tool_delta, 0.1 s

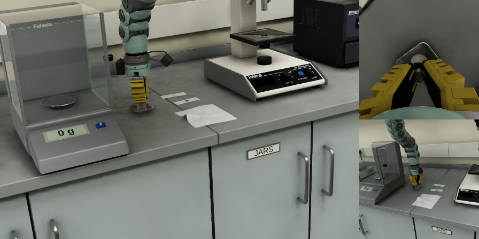R -136 455 1401, 1 100 -1, -7 -1 -100, 6. Camera 496, -2 35 94, 100 6 0

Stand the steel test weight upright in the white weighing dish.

R500500501500500500520
